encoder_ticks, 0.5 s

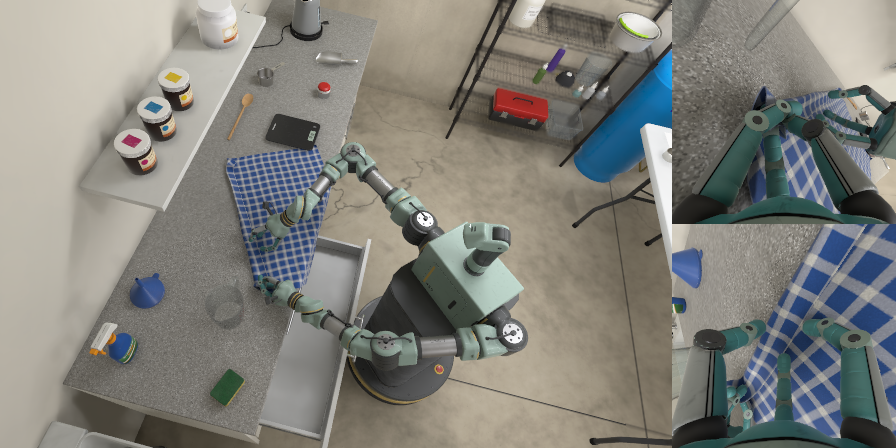R joints 96 89 -104 113 69 -60 -111, 503 -542 946, 67 -18 -72, -70 19 -69, 48, tips 0 -32 147, 28 16 146, -28 16 147. L joints 83 -22 -113 50 -28 -4 -61, 562 -397 941, 34 -89 -31, -5 -35 94, 16, tips 0 -10 140, 4 16 142, 20 -7 137. Torso joints 333. Camera 765 154 2348, -34 -38 -86, -84 53 10
3144,3060,868,3332,2838,1363,788,48,0,-32,147,28,16,146,-28,16,147,2994,1802,762,2619,1734,2004,1351,16,0,-10,140,4,16,142,20,-7,137,333

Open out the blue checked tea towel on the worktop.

3124,2998,866,3237,2838,1413,756,49,0,-32,147,28,16,146,-27,16,147,2994,1802,761,2620,1734,2003,1352,46,0,-23,128,-31,17,115,30,17,117,333
